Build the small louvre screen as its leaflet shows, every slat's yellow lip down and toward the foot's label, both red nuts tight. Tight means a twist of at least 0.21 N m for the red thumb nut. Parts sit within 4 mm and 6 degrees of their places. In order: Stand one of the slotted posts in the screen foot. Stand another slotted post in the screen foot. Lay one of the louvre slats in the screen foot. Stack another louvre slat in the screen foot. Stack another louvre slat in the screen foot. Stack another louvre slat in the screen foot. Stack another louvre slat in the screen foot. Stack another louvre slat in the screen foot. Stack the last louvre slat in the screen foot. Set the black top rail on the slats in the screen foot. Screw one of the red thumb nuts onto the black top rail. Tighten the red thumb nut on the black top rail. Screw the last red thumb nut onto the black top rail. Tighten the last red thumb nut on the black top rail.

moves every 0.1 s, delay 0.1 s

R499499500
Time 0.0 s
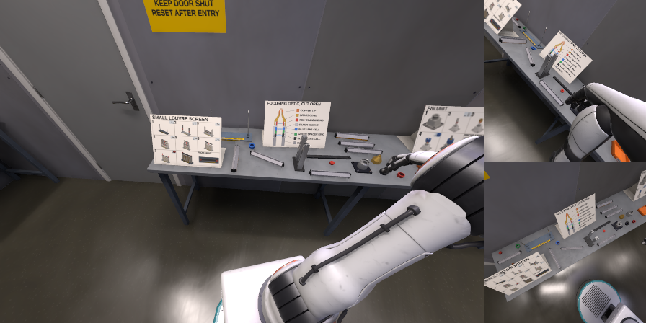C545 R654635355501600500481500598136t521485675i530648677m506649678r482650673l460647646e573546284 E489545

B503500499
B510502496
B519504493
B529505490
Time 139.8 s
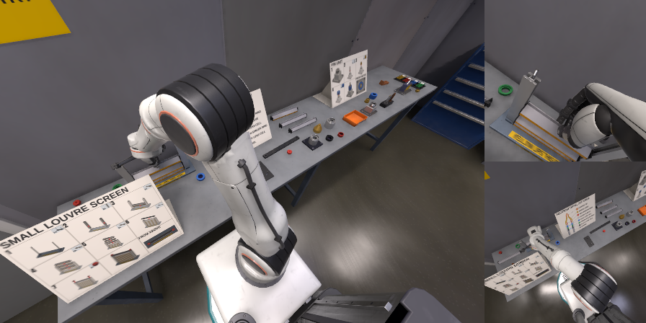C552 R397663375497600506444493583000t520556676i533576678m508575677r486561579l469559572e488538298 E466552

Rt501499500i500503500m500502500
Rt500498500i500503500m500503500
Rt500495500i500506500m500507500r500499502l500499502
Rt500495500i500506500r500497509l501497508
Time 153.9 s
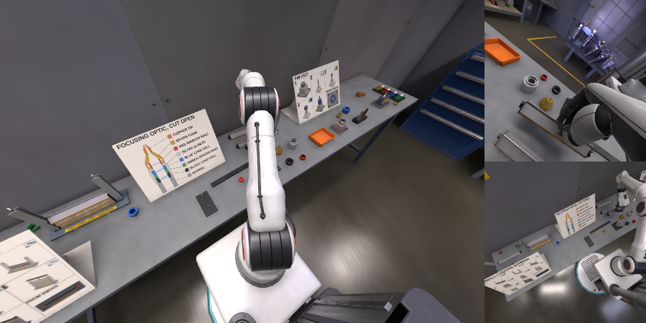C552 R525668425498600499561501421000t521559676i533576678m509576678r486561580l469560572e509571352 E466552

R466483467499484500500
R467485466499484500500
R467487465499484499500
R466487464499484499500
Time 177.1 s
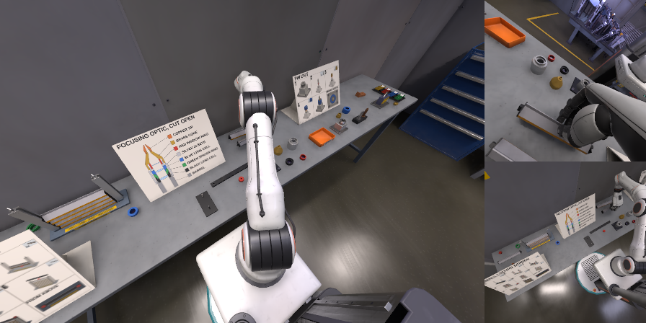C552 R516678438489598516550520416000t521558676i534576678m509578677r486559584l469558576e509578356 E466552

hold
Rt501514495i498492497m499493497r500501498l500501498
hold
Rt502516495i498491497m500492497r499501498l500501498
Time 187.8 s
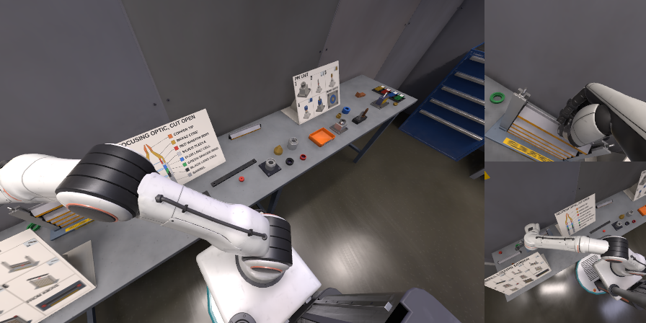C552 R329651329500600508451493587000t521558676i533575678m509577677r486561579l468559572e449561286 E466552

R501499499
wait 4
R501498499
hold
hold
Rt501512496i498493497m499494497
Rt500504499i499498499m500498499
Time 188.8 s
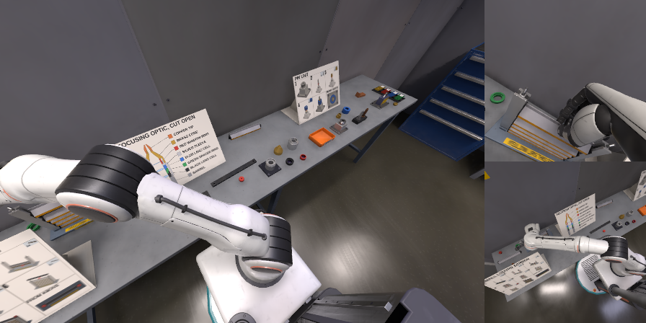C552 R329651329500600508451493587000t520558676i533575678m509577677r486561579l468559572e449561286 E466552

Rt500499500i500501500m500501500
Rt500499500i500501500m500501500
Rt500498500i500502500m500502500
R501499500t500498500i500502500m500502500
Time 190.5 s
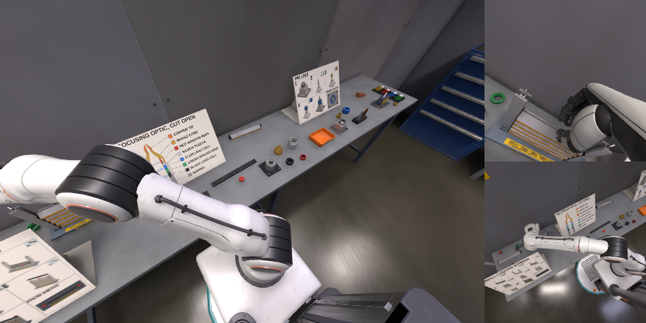C552 R328651329500600508451493587015t521548676i533585678m509585678r486558593l469556584e449562286 E466552

R505493497t500501500m500499500
R508488494499500500500t500504499m500498499
R511483492498500500500t501509498i499496499m500496499r500500496l501501497
R515478490498500500500t500499501i500500501m500500501r500500501l501500500
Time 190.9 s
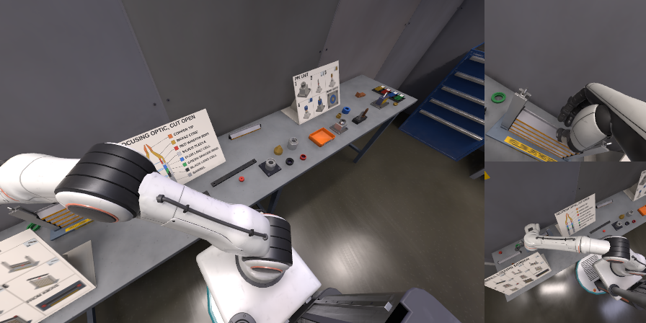C552 R330649327500600507451494587012t521550676i533584678m509583677r486557593l470555584e451560285 E466552

R520476490498501500500t500499500i500499500m500500501r500500501
R526477494498501500500t499495502i501501501m500502501r500500502
R531481501498500499500l500500501
R538488508497500498500t500498501
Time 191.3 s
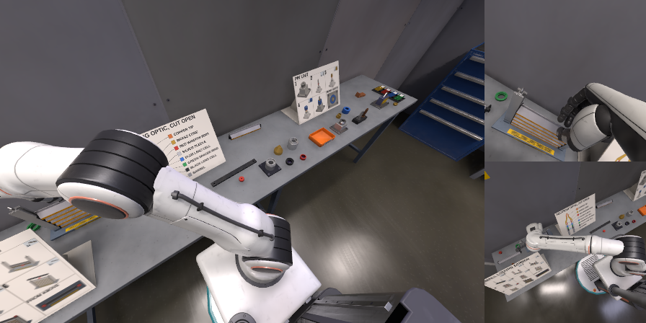C552 R340638324499600504452496588011t521551676i533583678m509582678r486557593l470555584e463549284 E466552

R543493512497501498500
R546495515497501498500
R547494516497501498500
R546494518498501498500
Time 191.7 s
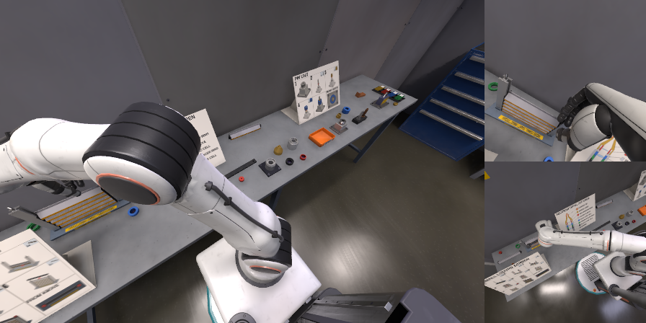C552 R356636328500600501452500588012t521550677i534583678m509583678r486557594l470555585e474542285 E466552

R544495519498501498500
R544496521
R546497524
R547499526500501499500
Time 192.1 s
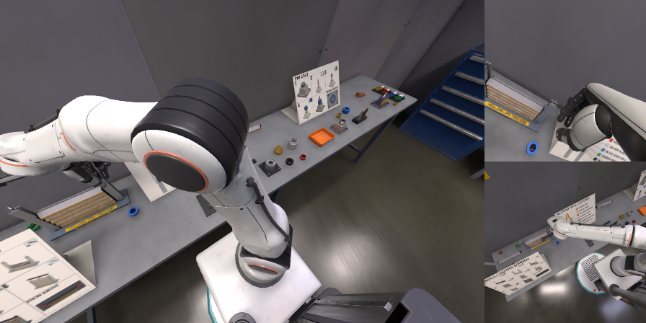C552 R378634338502600498453503588012t521550677i534583678m509583678r486557594l470555585e493534285 E466552

R547500528
R547500526500501498500
R546499523
R546499524500501499500
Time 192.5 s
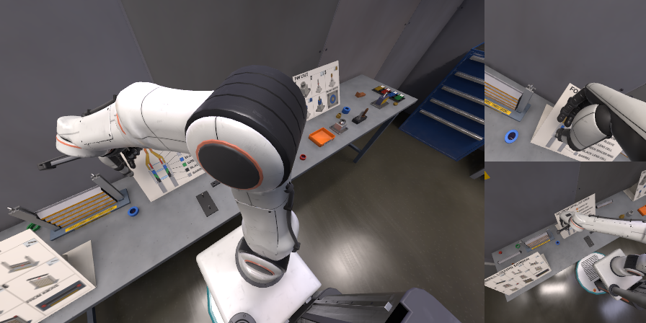C552 R398634349503600497454504589012t521550677i534583678m509583678r486557594l470555585e505532283 E466552

R546499526
R547500527500501499500
R547499527
R546498527500501499500
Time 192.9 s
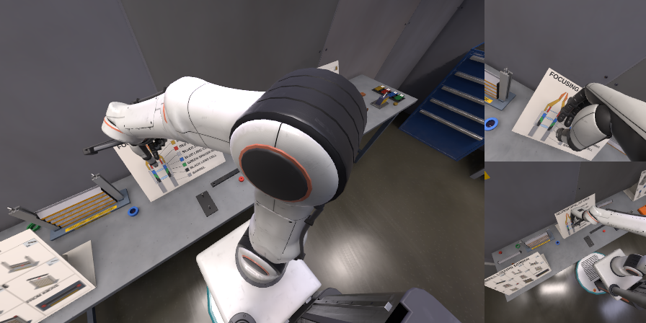C552 R418634361503600496455505589012t521550677i534583678m509583678r486557594l470555585e515531278 E466552

R545497527
R544499527
R544502528
R541504530501501499500
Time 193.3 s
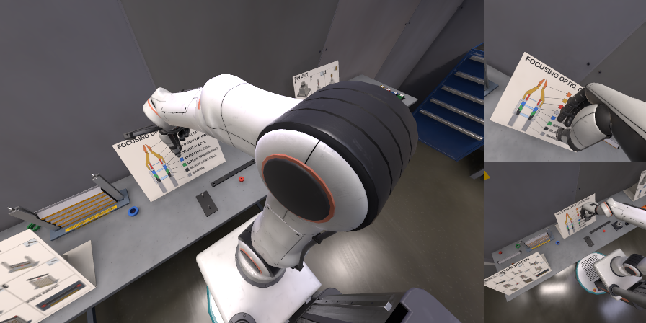C552 R435634371503600496455505589012t521550677i534583678m509583678r486557594l470555585e518531275 E466552

R540505532502501500500
R538507534503500500500
R536509535504500500500
R536511535504500501500
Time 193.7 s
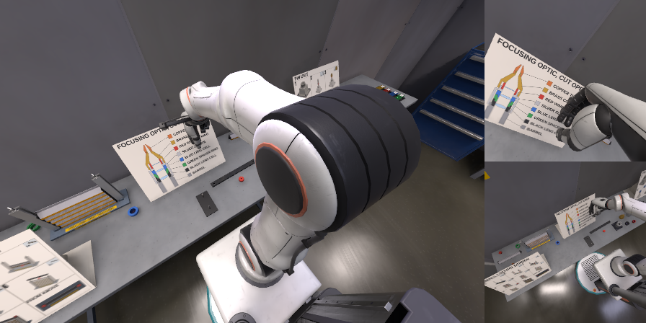C552 R454637388502600498455502589012t521550677i534583678m509583678r486557594l470555585e515531277 E466552

R537511533504500501500
R536510533504500501500
R534510534504500501500
R534510534504499501500
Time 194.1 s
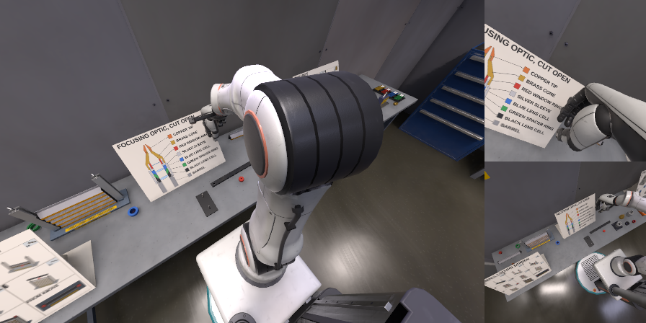C552 R470642403499600502455497589012t521550677i534583678m509583678r486557594l470555585e513532286 E466552

R535511534504499501500
R535510532504500501500
R536509532504500501500
R534508532505500501500
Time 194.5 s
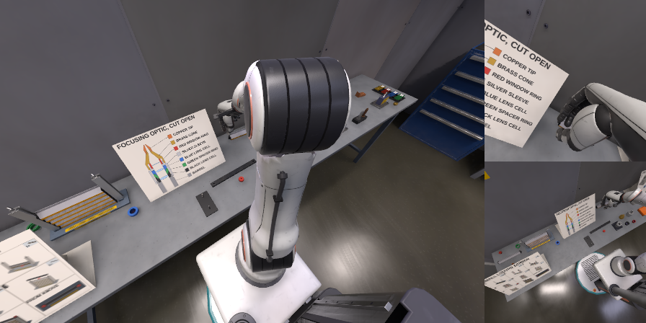C552 R485646418497600507454492588012t521550677i534583678m509583678r486557594l470555585e514534299 E466552

R530509532505500501500
R523513530504499501500
R516517529504499501500
R511518529504500502500
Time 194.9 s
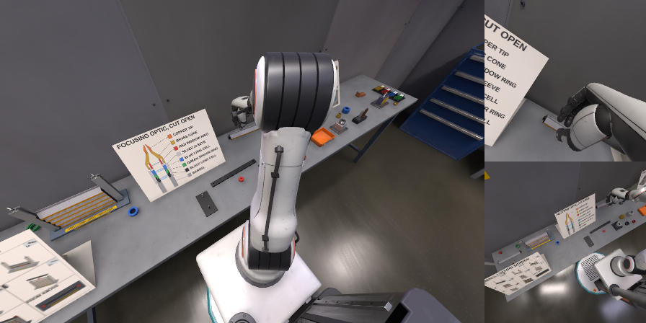C552 R497651432495599512453487587012t521550677i534583678m509583678r486557594l470555585e516538312 E466552

R509518530504500502500
R506520529504499502500
R505522529505499501500
R507520529505500501500
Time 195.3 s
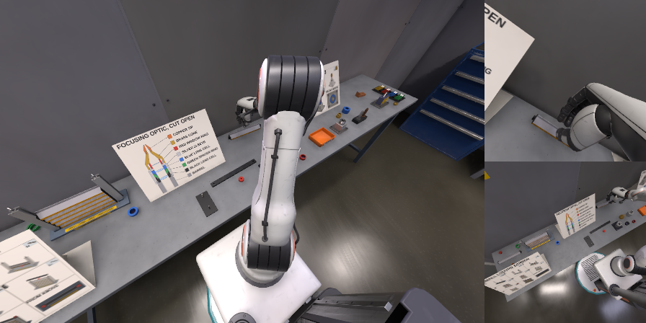C552 R501659444492598515453483586012t521550677i534583678m509583678r486557594l470555585e519544323 E466552

R507517527504500502500
R505517521504500502500
R502517514
R500517507
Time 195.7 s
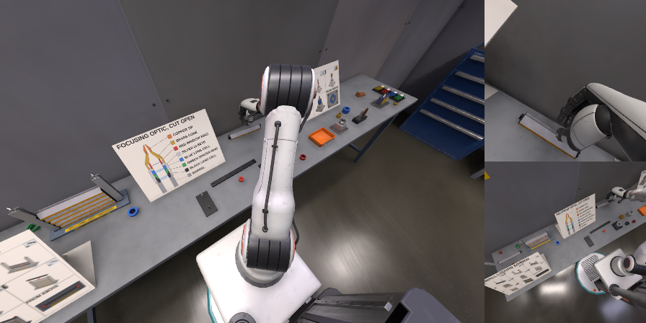C552 R504669456490597520453477585012t521550677i534583678m509583678r486557594l470555585e522554336 E466552

R498515503
R498514501
R499511501
R499507500
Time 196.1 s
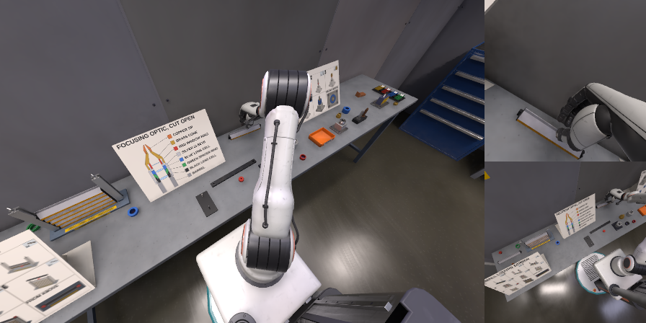C552 R504676458490597521453477585012t521550677i534583678m509583678r486557594l470555585e522557340 E466552

R499503500501499500500
hold
R500499499
hold
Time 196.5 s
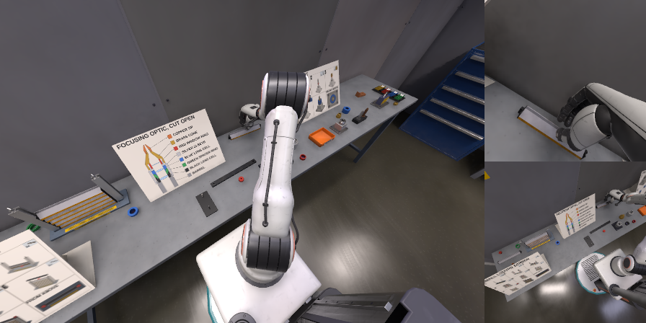C552 R504678459490597522452476584012t521550677i534583678m509583678r486557594l470555585e522558341 E466552

hold
hold
hold
R499499498
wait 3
R500499500
R499501501
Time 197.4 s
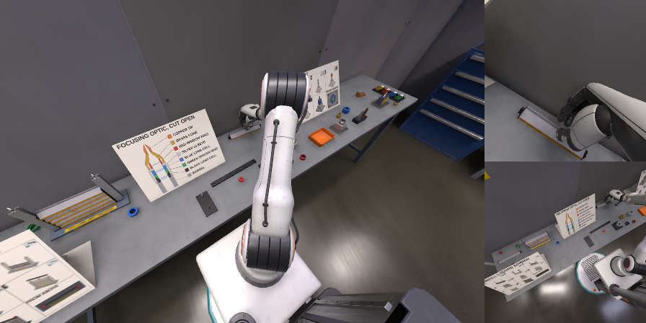C552 R504678459490597522452476584012t521550677i534583678m509583678r486557594l470555585e522558341 E466552

R498504502
R498505503
R498507503
R499509502
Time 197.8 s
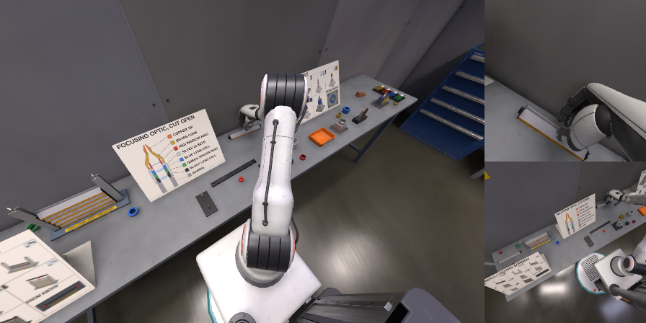C552 R503680460490597522452476584012t521550677i534583678m509583678r486557594l470555585e522560343 E466552

R500508501
R501506500
R501504498
R500502498
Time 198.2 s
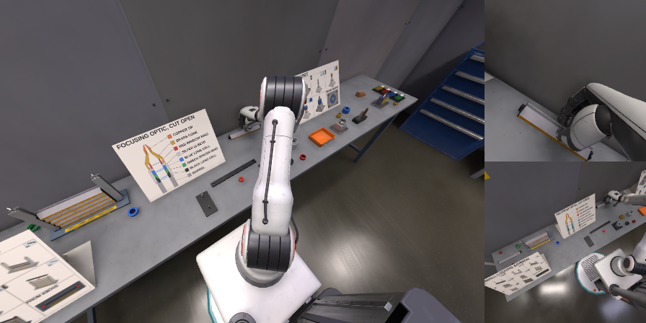C552 R503684461490597522452476584012t521550677i534583678m509583678r486557594l470555585e522562345 E466552

R500500499
hold
hold
hold
Rt500506500i500494500m500495500
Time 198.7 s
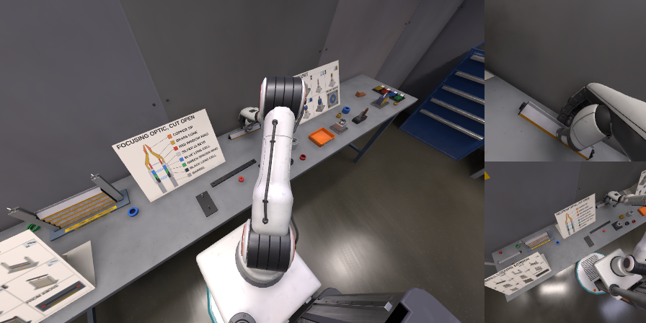C552 R503685461490597522452476584012t521550677i534583678m509583678r486557594l470555585e522562345 E466552

hold
Rt500506500i500493500m500495500
Rt500501500i500495500m500495500
Rt500504499i499496499m500498499
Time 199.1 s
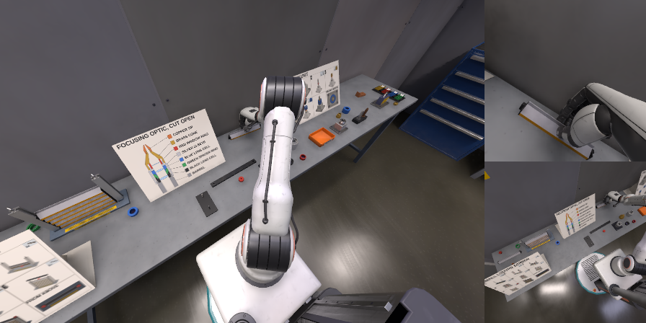C552 R503685461490597522452476584002t521555677i534577679m509578678r486557594l470555585e522562345 E466552

Rt501512496i498494497m500496497r500500497l500500497
Rt502520493i498491496m499494496r500500496l501500496
Rt502520492i498490496m499492496r500500496l501501496
Rt502519493i497489496m499491496r500500496l501501496
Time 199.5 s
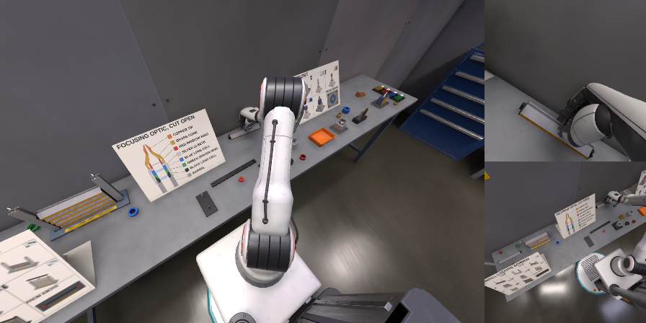C552 R503685461490597522452476585000t521558676i534576678m509577677r486557590l470556581e522562345 E466552

Rr500500496l501501496
Rr500501496
Rr499501496l500501497
hold
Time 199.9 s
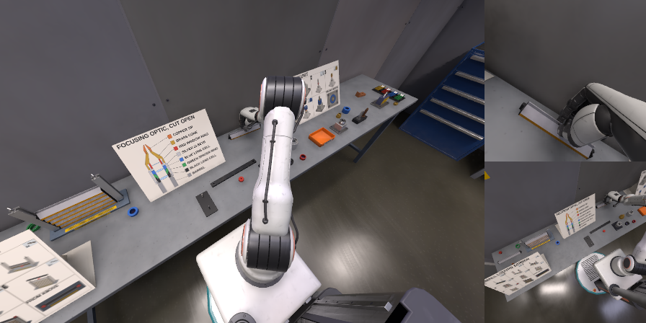C552 R503685461490597522452476585000t521558676i533576678m509576677r486558585l470557576e522562345 E466552

Rr499501496l500501497
R500498499
R500496498r500502497l500501498
R500493498
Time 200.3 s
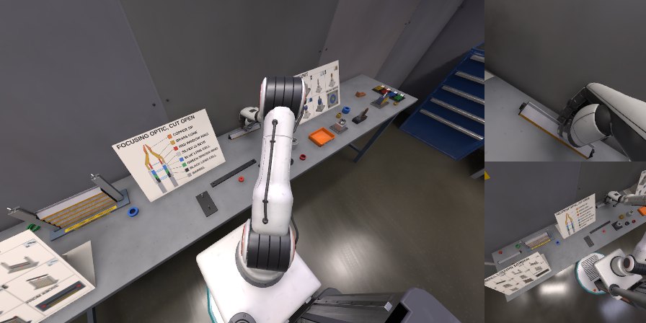C552 R503684461490597522452476585000t521558676i533575678m509576677r486559581l469558573e522562345 E466552

R501489497
R502487495r499502499l500501499
R502487494
R501488494
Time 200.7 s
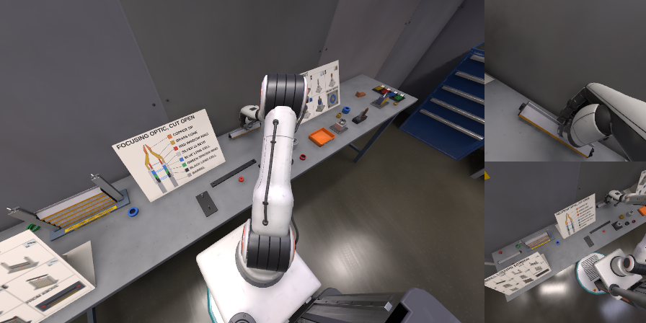C552 R504680460490597522452476584000t521558676i533575678m509576677r485561579l468560572e522559342 E466552

R501491496
hold
hold
hold
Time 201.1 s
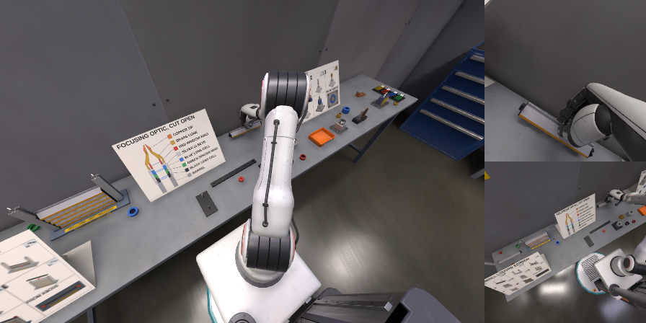C552 R504678459490597522452476584000t521558676i533575678m509576677r485561579l468560572e522558341 E466552

hold
R499497495
R499494491499501500500
R498489485
R497484480498500499500
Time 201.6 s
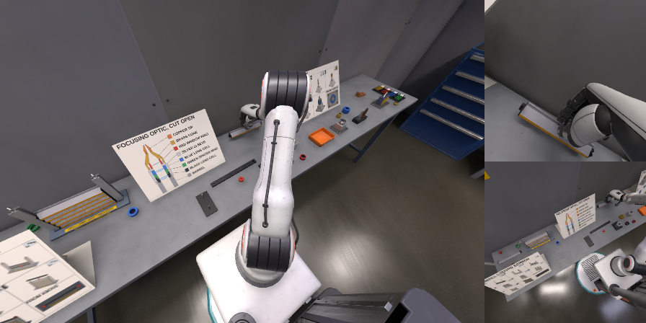C552 R504677456490597521453477585000t521558676i533575678m509576677r485561579l468560572e522555338 E466552

R497479473497500498500
R498475469497501498500
R497473468497501499500
R496473469496500499500
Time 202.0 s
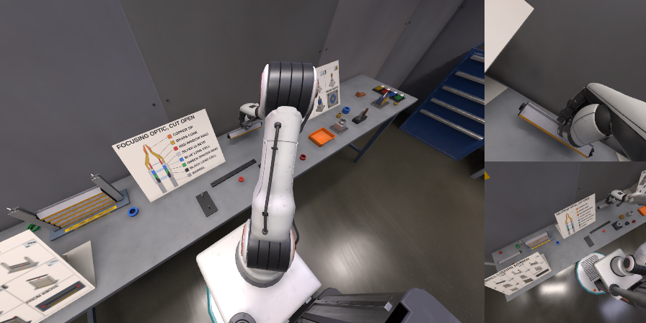C552 R503667445492598519454480586000t521558676i533575678m509576677r485561579l468560572e520545325 E466552

R495474468496500498500
R492475467496500498500
R484478467496500498500
R477481467495500498500
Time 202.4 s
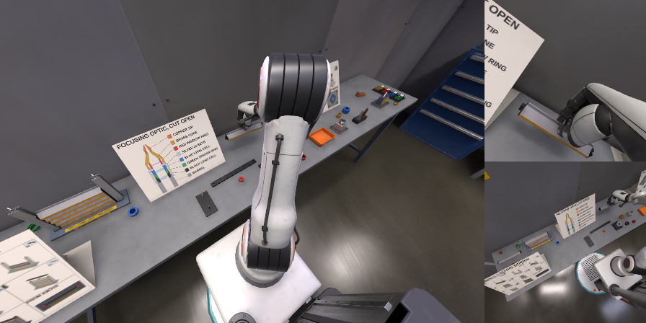C552 R501657433494599515454484587000t521558676i533575678m509576677r485561579l468560572e518539313 E466552

R470484467495501498500
R467486467496501498500
R465487467496500498500
R465487466495500499500
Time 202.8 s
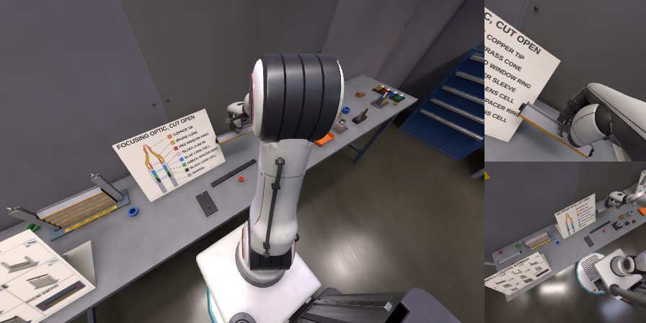C552 R487650417498600510455490589000t521558676i533575678m509576677r485561579l468560572e513533295 E466552

R467487466495500499500
R469488467496500499500
R468488469496500499500
R465487469496500498500
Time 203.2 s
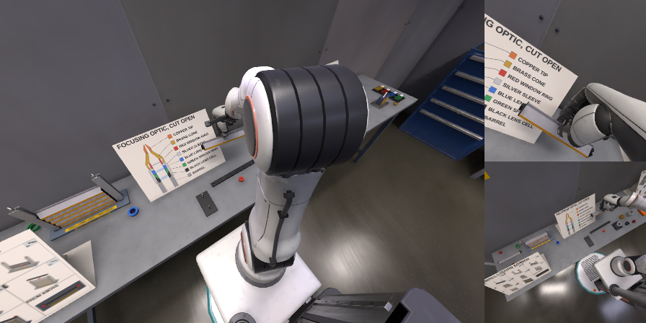C552 R475645404500600505455495589000t521558676i533575678m509576677r485561579l468560572e513532285 E466552

R465487470496500498500
R466488470496500499500
R464488469496500499500
R463487469496500499500
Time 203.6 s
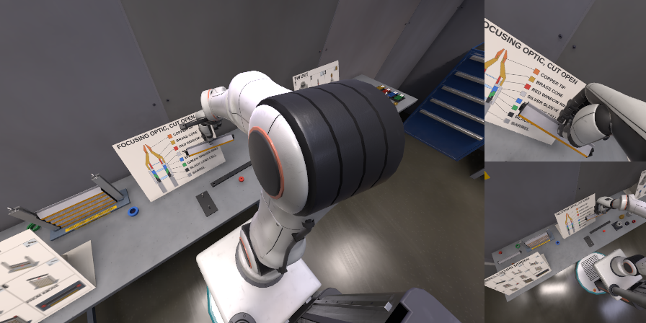C552 R458640388503600500456501590000t521558676i533575678m509576677r485561579l468560572e516531275 E466552

R460488471
R458490472
R457491473
R457491474499498501500
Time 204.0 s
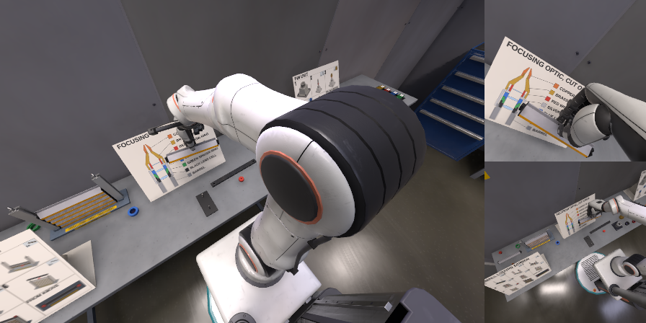C552 R441635376504600498456504590000t521558676i533575678m509576677r485561579l468560572e518531275 E466552

R457492475
R459494476
R459494476500499501500
R459494475500498501500
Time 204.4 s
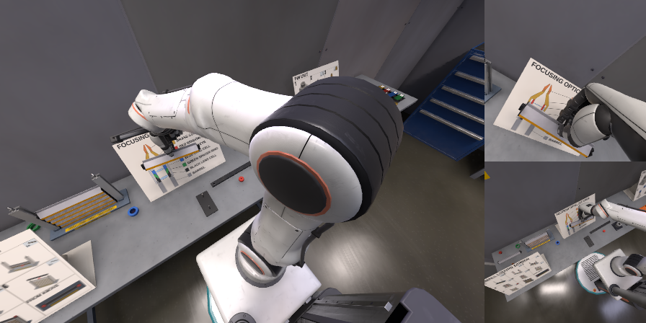C552 R424632366504600498455504589000t521558676i533575678m509576677r485561579l468560572e516531278 E466552

R459493475t502517494
R459493474500499502500
R458493474500498502500
R458493475
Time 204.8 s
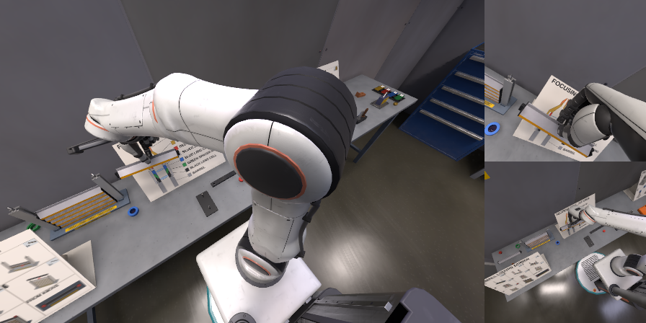C552 R403629353503600499453502588000t521557676i533575678m509576677r485561579l468560572e507532282 E466552

R458493476500499501500
R458493477
R459494479501498502500
R459496482502498502500
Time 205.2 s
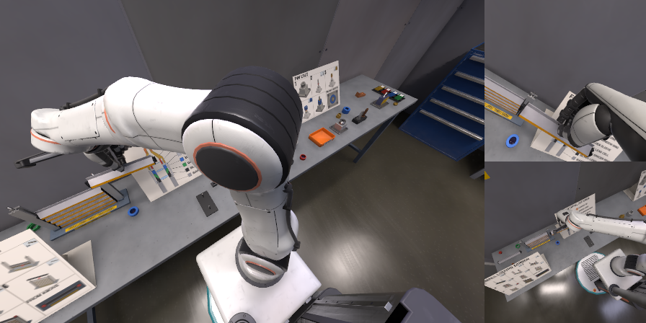C552 R384626343503600500452501588000t521557676i533575678m509576677r485561579l468560572e496534284 E466552

R460496483502499502500
R459496484502499503500
R458496485502498503500
R458497485502498503500
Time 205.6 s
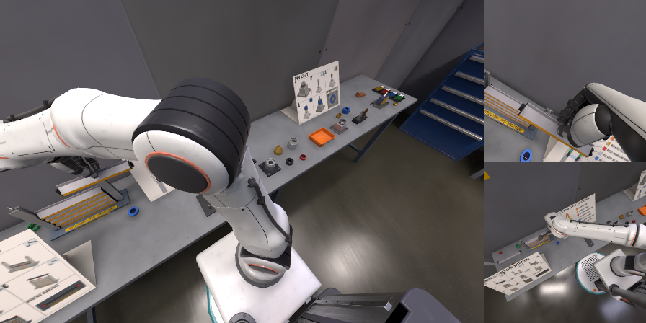C552 R367625336501600503451497587000t521557676i533575678m509576677r485561579l468560572e486537285 E466552

R458497484503499503500
R459498485503499502500
R461500489503499502500
R466501494502499502500
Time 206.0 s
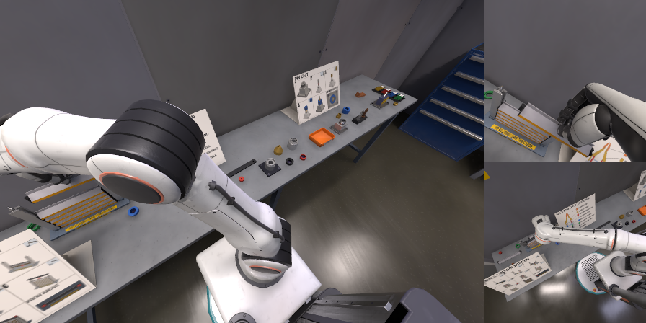C552 R346624329499600508449492586000t521557676i533575678m509576677r485561579l468560572e468545285 E466552

R470501496502498502500
R471500498
R478503500502499501500
R487507501
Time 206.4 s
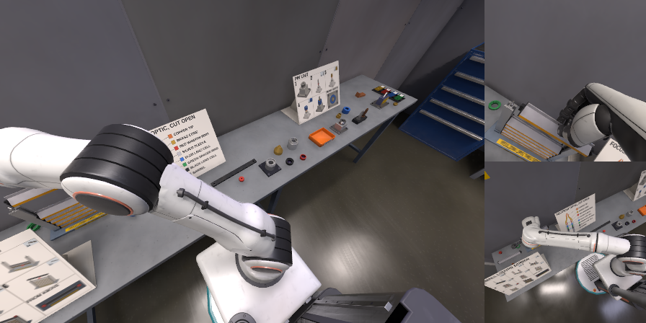C552 R332626328498599510448490585000t521557676i533575678m509576677r485561579l468560572e457553285 E466552

R495511501
R499512501
R501512500
R501509500
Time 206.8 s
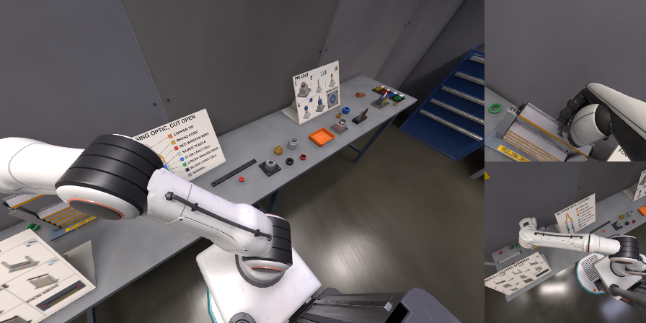C552 R329631328497599511448489584000t521557676i533575678m509576677r485561579l468560572e455555285 E466552

R500505500
R501502501
hold
hold
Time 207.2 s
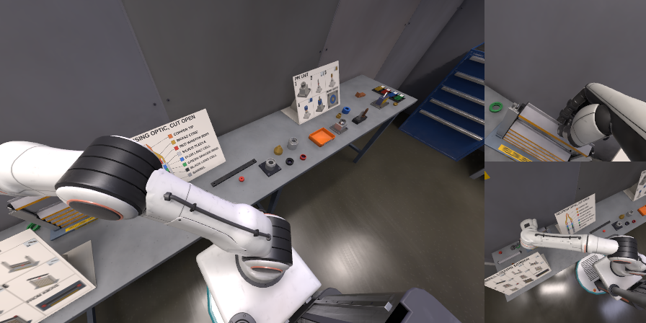C552 R329634329497599511448489584000t521557676i533575678m509576677r485561579l468560572e454556285 E466552

hold
hold
R501499500
hold
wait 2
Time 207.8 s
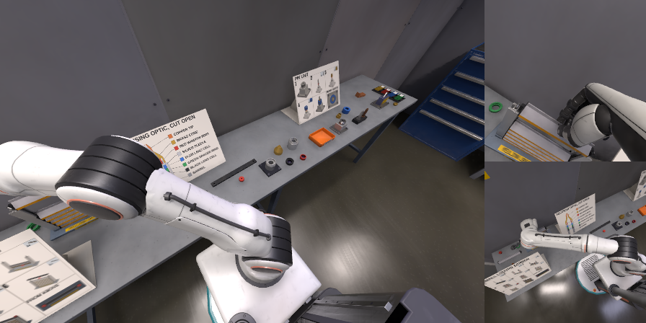C552 R329634329497599511448489584000t521557676i533575678m509576677r485561579l468560572e454556285 E466552

hold
R501499499500501500500
R501501499
R500502500500501501500
R501502500
R502503499
